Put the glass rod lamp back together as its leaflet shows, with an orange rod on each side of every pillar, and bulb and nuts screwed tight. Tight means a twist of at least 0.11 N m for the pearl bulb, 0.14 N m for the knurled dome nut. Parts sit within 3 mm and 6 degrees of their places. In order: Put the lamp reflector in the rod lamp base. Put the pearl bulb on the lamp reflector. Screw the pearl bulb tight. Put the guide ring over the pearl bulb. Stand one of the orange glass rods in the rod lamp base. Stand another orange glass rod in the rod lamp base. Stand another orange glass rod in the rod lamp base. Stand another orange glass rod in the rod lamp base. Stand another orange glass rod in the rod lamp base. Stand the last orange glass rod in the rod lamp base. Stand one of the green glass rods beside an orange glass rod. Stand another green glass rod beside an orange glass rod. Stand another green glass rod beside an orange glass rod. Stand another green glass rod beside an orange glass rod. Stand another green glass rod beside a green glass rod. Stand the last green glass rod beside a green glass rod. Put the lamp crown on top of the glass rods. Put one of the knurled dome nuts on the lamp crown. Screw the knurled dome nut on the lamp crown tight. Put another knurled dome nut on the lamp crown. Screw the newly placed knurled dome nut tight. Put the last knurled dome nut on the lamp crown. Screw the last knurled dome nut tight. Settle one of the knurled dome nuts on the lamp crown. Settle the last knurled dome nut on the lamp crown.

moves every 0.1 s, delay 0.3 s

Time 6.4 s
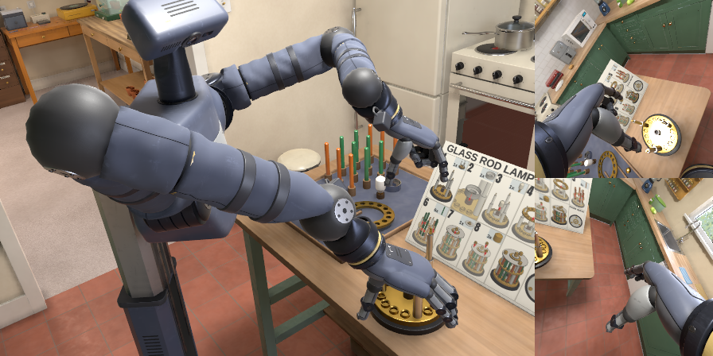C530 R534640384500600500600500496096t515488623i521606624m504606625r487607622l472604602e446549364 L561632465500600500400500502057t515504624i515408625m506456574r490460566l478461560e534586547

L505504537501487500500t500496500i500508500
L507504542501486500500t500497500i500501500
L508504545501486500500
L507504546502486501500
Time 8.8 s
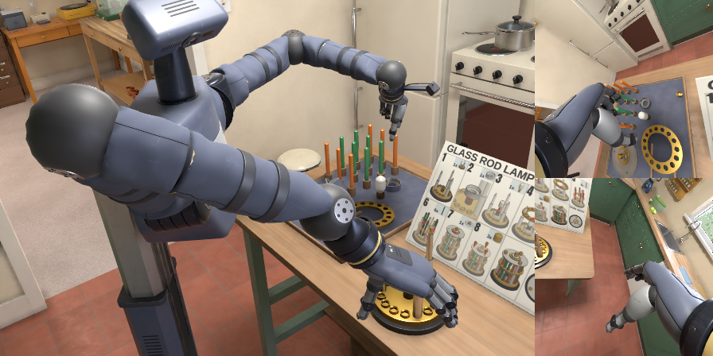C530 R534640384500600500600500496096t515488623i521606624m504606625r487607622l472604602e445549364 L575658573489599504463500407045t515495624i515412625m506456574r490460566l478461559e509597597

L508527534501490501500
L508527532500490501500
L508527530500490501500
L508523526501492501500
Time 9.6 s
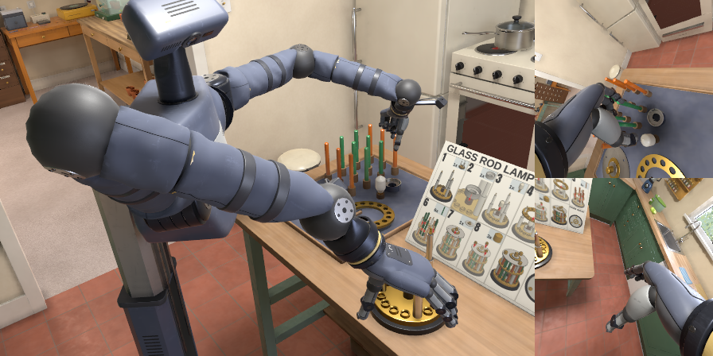C530 R534640384500600500600500496096t515488623i521606624m504606625r487607622l472604602e445549364 L582680600483598501492500400045t515495624i515412625m506456574r490460566l478461559e513608594

hold
hold
hold
hold
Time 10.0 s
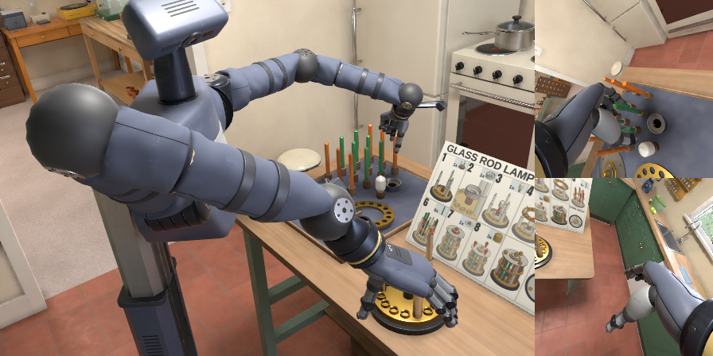C530 R534640384500600500600500496096t515488623i521606624m504606625r487607622l472604602e445549364 L582683604482598501496500400045t515495624i515412625m506456574r490460566l478461559e514609593

hold
L501499499
hold
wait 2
L498507500
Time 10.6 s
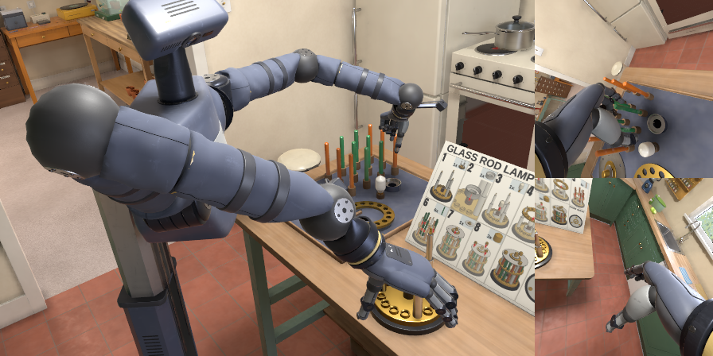C530 R534640384500600500600500496096t515488623i521606624m504606625r487607622l472604602e445549364 L583682603482598501495501400045t515495624i515412625m506456574r490460566l478461559e514609592

L497514500499501500500
L498520499
L499524498500501499500
L498527498500501499500
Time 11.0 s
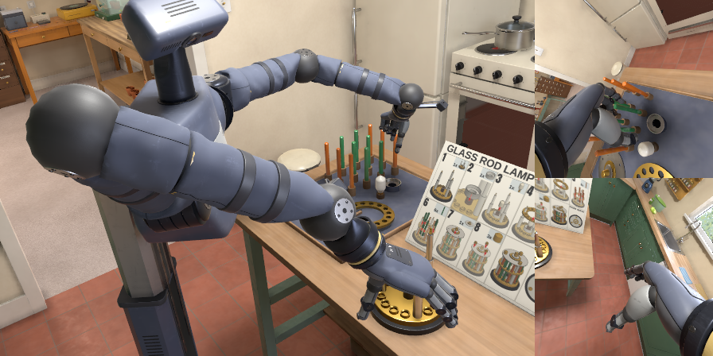C530 R534640384500600500600500496096t515488623i521606624m504606625r487607622l472604602e445549364 L582685603482598501495500400045t515495624i515412625m506456574r490460566l478461559e514610593

L498527499
L499526499
L499526500
L500528501
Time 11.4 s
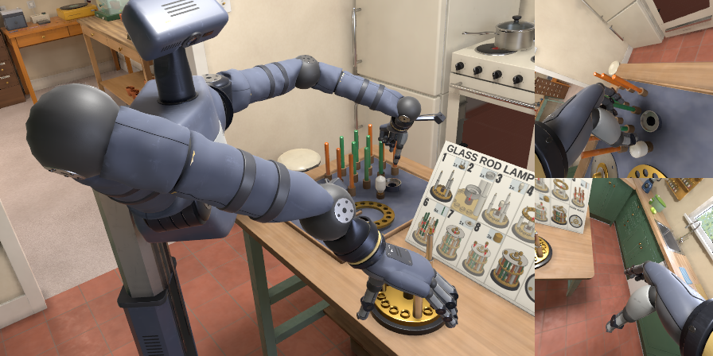C530 R534640384500600500600500496096t515488623i521606624m504606625r487607622l472604602e445549364 L581695603483599501494500400045t515495624i515412625m506456574r490460566l478461559e515616591

L501529500
L501528499
L500525499
L499519500
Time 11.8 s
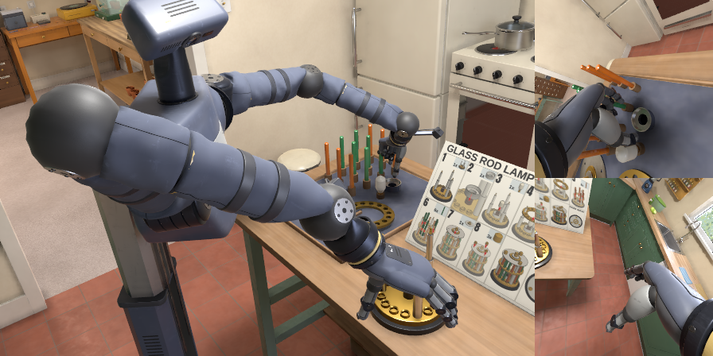C530 R534640384500600500600500496096t515488623i521606624m504606625r487607622l472604602e445549364 L581706603483599501494500400045t515495624i515412625m506456574r490460566l478461559e517621588

L499513501
L499507501
hold
hold
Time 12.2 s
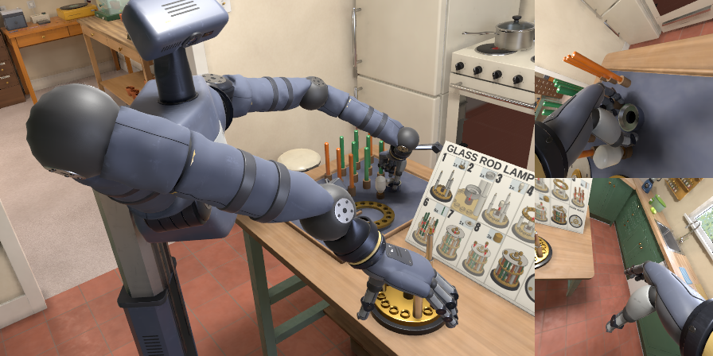C530 R534640384500600500600500496096t515488623i521606624m504606625r487607622l472604602e445549364 L581716602483599501494500400045t515495624i515412625m506456574r490460566l478461559e518627583

hold
Lt500496500i500505500
Lt500495500i500506500
hold
Lt500496500i500505500
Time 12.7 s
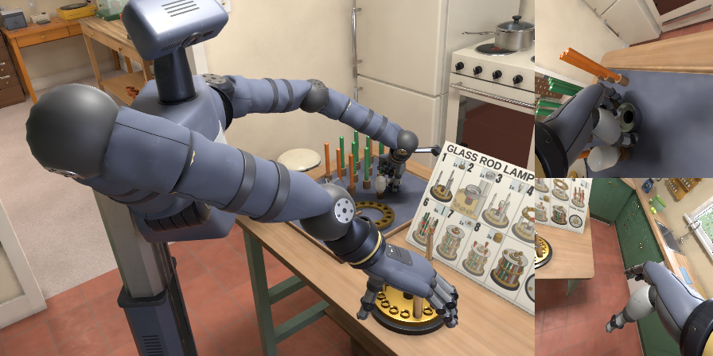C530 R534640384500600500600500496096t515488623i521606624m504606625r487607622l472604602e445549364 L581718602483599501494500400045t515495624i515412625m506456574r490460566l478461559e519628583

Lt500496500i500505500
Lt500496500i500505500
Lt499500500i500501500
Lt500494500i500506500m500500499r500500499
Lt501489499i501511499m500500497r500500497l501500497
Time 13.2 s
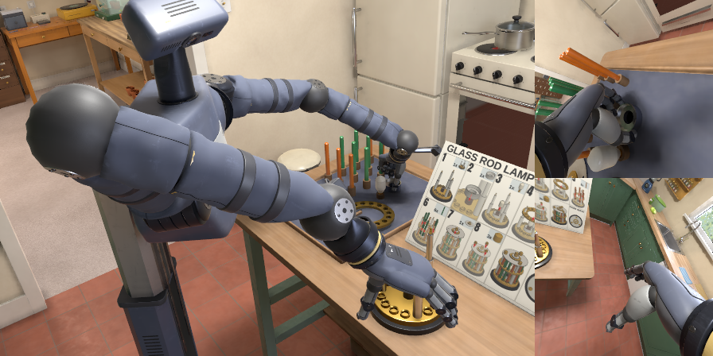C530 R534640384500600500600500496096t515488623i521606624m504606625r487607622l472604602e445549364 L581718603483599501494500400036t515489624i515420625m506456574r490460566l478461559e519628583

Lt501485498i501514498
Lm500500497r500500497
L500499500t501484498i501516498m500500497r500500497l501499497
L500494500i501515498m500500497
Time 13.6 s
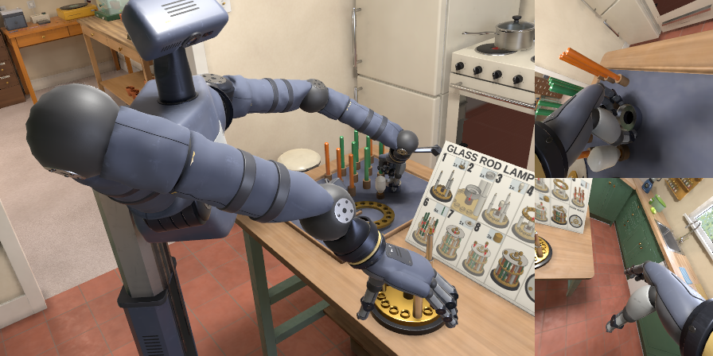C530 R534640384500600500600500496096t515488623i521606624m504606625r487607622l472604602e445549364 L581718603483599501494500400034t515488624i515421625m506456572r490460564l479461557e519628583

L501487500m500500497r500500497
L500478500m500500497r500500497l500500498
L500470499
L500464500m500500497r499499497l500500498
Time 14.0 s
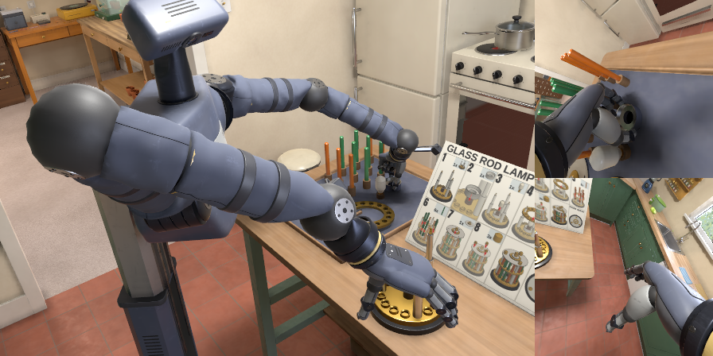C530 R534640384500600500600500496096t515488623i521606624m504606625r487607622l472604602e445549364 L581716603483599501494500400033t515487624i515422625m506456568r491460561l479460555e518627584

L500461500500500501500
L499459500m501500497l500499499
L499459499
L499460500m500499498r500499499l500499499
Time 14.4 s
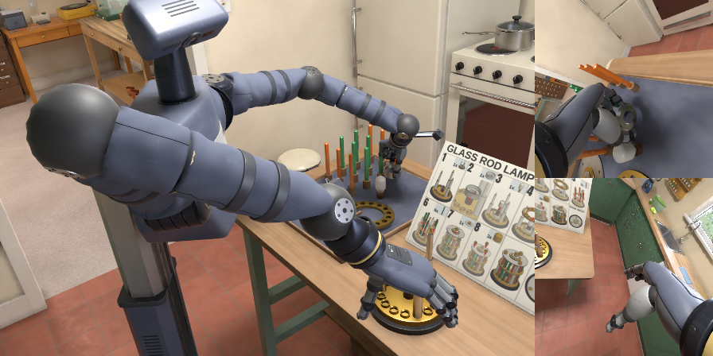C530 R534640384500600500600500496096t515488623i521606624m504606625r487607622l472604602e445549364 L581703602483599501494500400034t515487624i515422625m506456565r490460558l479460553e517620588

L500463499
L499466494500502500500
L496468488500504501500r500498499e495482506
L494473480500505501500
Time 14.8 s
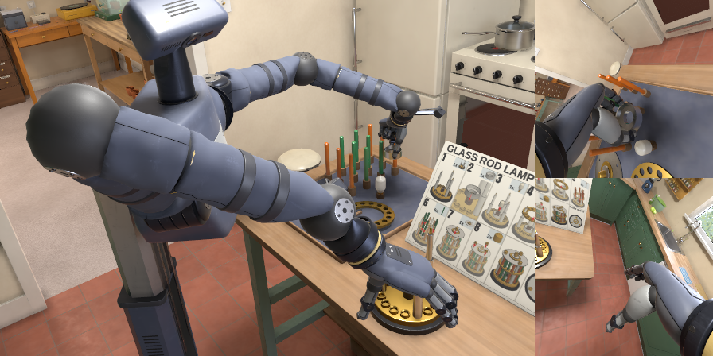C530 R534640384500600500600500496096t515488623i521606624m504606625r487607622l472604602e445549364 L581686602483599501494500400034t515487624i515422625m507456563r490459557l478459552e514612593

L493479473500507500500
L492485466500508500500
L490488461500509500500
L488491458500511501500
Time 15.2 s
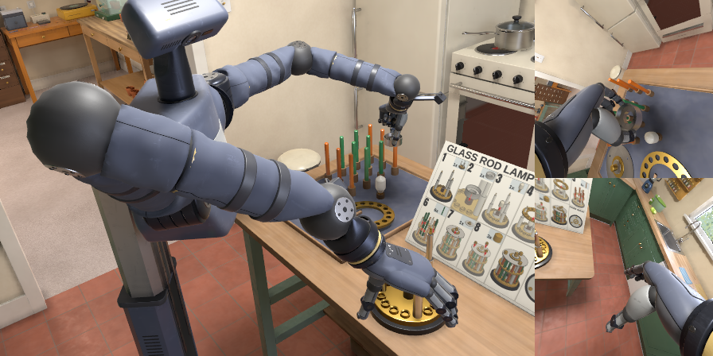C530 R534640384500600500600500496096t515488623i521606624m504606625r487607622l472604602e446548364 L580673596483598502487500401034t515487624i515422625m506455562r490457556l478459551e511604596

L487492457500511501500
L486492456500511500500
L486492456499511500500
L487492455499512501500
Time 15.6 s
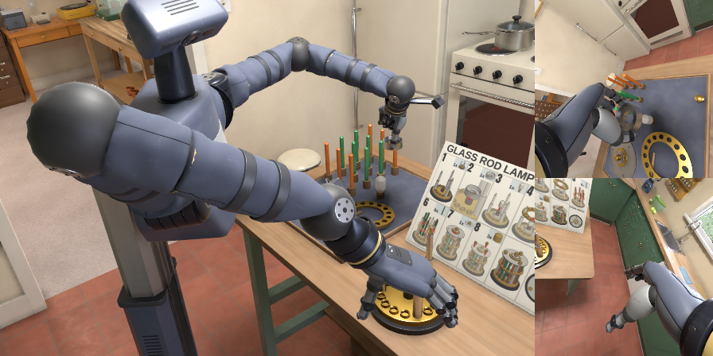C530 R534640384500600500600500496096t515488623i521606624m504606625r487607622l472604602e446548364 L575667576483598506470501404034t515487624i515422625m506455562r490457556l478459551e512601595

L489491455500512501500e512492485
L489492455500512500500
L489493455500512500500
L490494454499512501500e515486477
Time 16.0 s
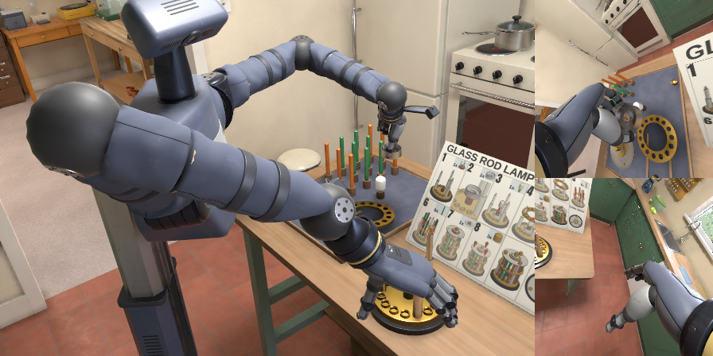C530 R534640384500600500600500496096t515488623i521606624m504606625r487607622l472604602e446549364 L570664557485598508454500411034t515487624i515422625m506455562r490457556l478459551e515599591

L492495453499512501500
L493495452500512500500e516484469
L493497452500512500500e516483466
L493497452500513500500
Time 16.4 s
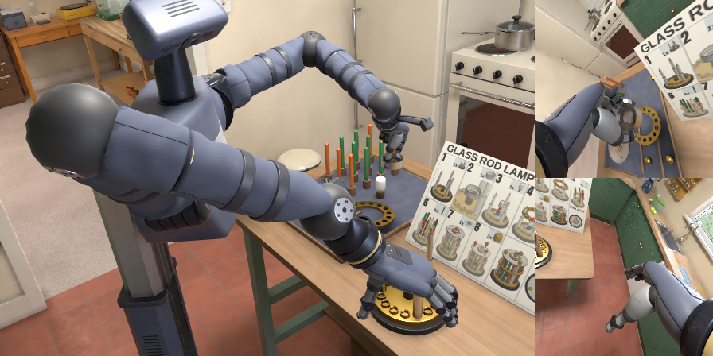C530 R534640384500600500600500496096t515488623i521606624m504606625r487607622l472604602e445549364 L566661536486598511438500421034t515487624i515422625m506455562r490457556l478459551e522594581

L494497452499513500500
L494498453499513501500
L495497453500513501500
L496497452500513500500
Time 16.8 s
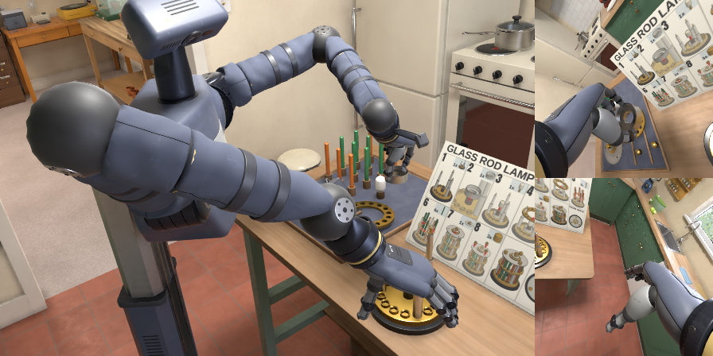C530 R534640384500600500600500496096t515488623i521606624m504606625r487607622l472604602e446548364 L564660515489598513424500434034t515487624i515422625m506455562r490457556l478459551e529590567

L496497451499513500500
L495497453499512500500
L495498457500511499500
L496500463500510499500
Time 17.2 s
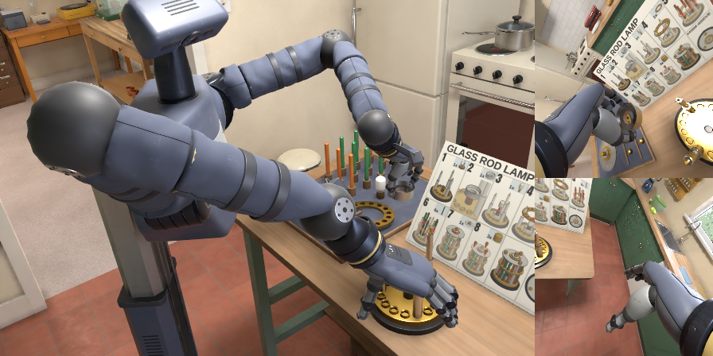C530 R534640384500600500600500496096t515488623i521606624m504606625r487607622l472604602e446548364 L562659494491598515413500451034t515487624i515422625m506455562r490457556l478459551e534589551

L497503468499509500500
L498510474499508500500
L499517480500506500500
L500524488500503500500
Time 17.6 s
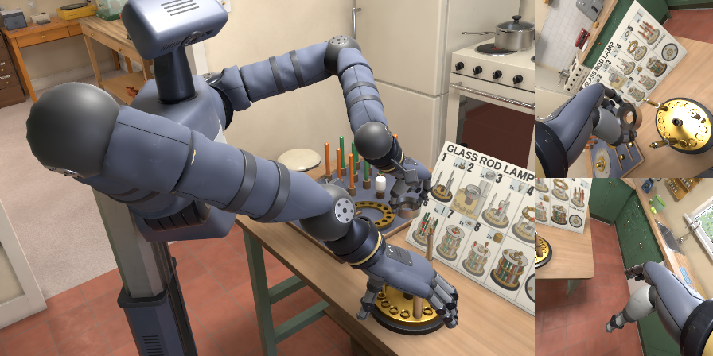C530 R534640384500600500600500496096t515488623i521606624m504606625r487607622l472604602e446548364 L561659477494598517406500465034t515487624i515422625m506455562r490457556l478459551e535590538

L500528495e502521495
L499530499499501500500
L500529500
L501528500
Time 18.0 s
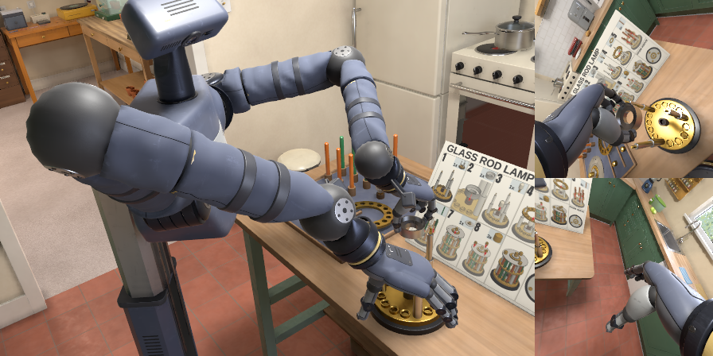C530 R534640384500600500600500496096t515488623i521606624m504606625r487607622l472604602e445549364 L561669471494598517405500470034t515487624i515422625m506455562r490457556l478459551e536597532

L500528500
L500528500
L500527500
L500522501
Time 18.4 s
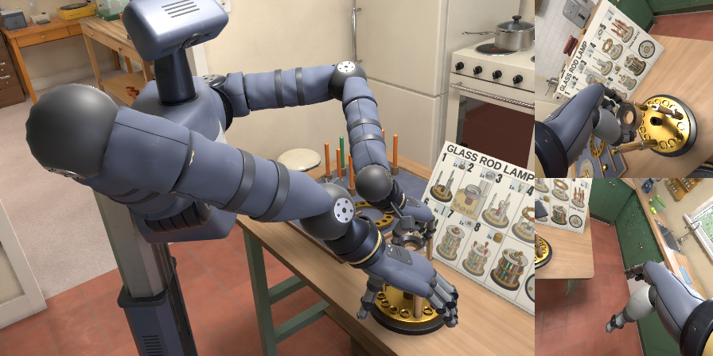C530 R534640384500600500600500496096t515488623i521606624m504606625r487607622l472604602e445549364 L561682471494598517404499471034t515487624i515422625m506455562r490457556l478459551e537604531

L500514501
L500506500
L499502500
hold
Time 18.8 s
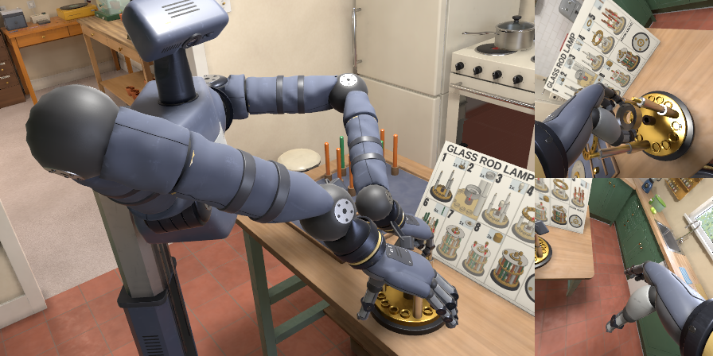C530 R534640384500600500600500496096t515488623i521606624m504606625r487607622l472604602e445549364 L561691471494598517404500470034t515487624i515422625m506455562r490457556l478459551e536610529

hold
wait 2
L500505500
L499511499
L499515498
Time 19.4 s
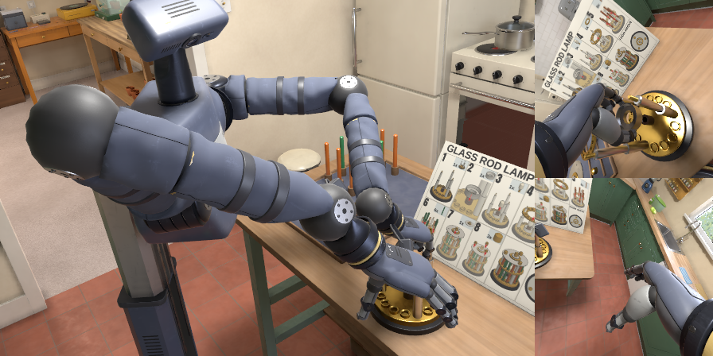C530 R534640384500600500600500496096t515488623i521606624m504606625r487607622l472604602e445549364 L561692471495598516404500471034t515487624i515422625m506455562r490457556l478459551e536610529

L499515499
L499515500
L500514500
L501513501
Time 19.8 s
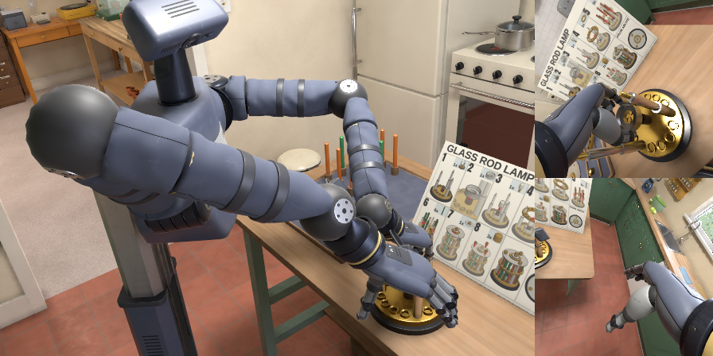C530 R534640384500600500600500496096t515488623i521606624m504606625r487607622l472604602e445549364 L561697471495598517404500471034t515487624i515422625m506455562r490457556l478459551e536614528

L500511501
L500506501
L500502500
hold
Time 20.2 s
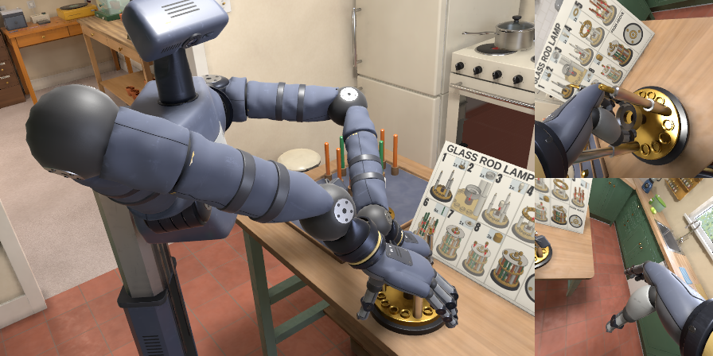C530 R534640384500600500600500496096t515488623i521606624m504606625r487607622l472604602e445549364 L561703471494598517404500470034t515487624i515422625m506455562r490457556l478459551e535617527

hold
L500501500e499505501
L500502499e498509502
L500503499e498510502
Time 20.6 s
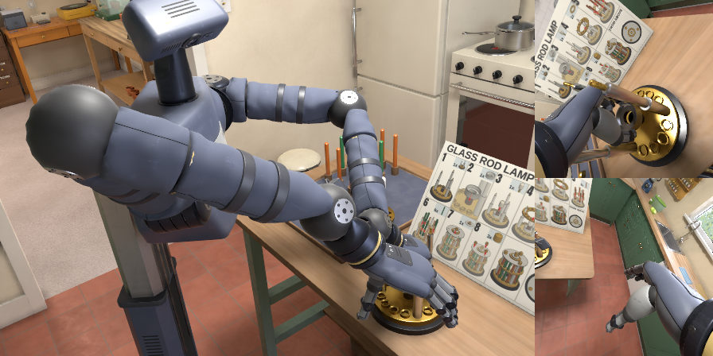C530 R534640384500600500600500496096t515488623i521606624m504606625r487607622l472604602e445549364 L561704471495598516404500471034t515487624i515422625m506455562r490457556l478459551e535618526

L500503500
L500503501e500507502
L499503501
L499503501
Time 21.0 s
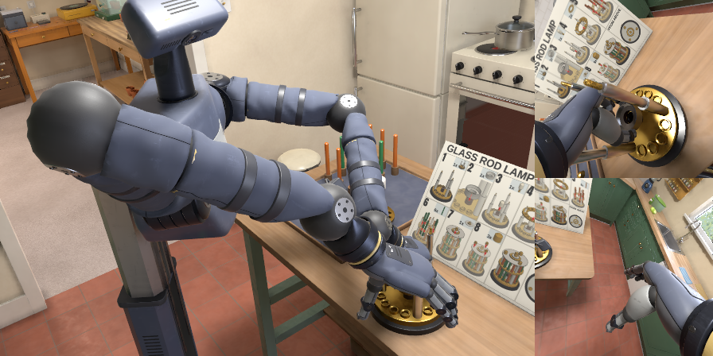C530 R534640384500600500600500496096t515488623i521606624m504606625r487607622l472604602e446548364 L561705470494598517404499471034t515487624i515422625m506455562r490457556l478459551e535621527

L500503500
hold
hold
hold
